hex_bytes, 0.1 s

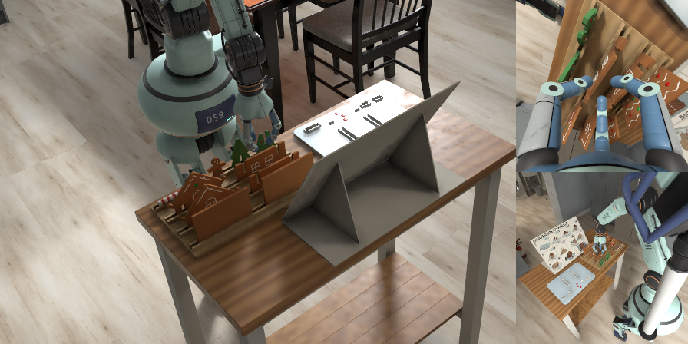R -118 970 1341, 0 100 0, 57 0 -82, 32, tips 0 -24 147, 20 12 147, -21 12 146. Base. Camera 1080, -8 62 78, 99 12 0

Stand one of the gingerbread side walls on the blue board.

8047FD883800800800C6D800800800800800800800800800800800800
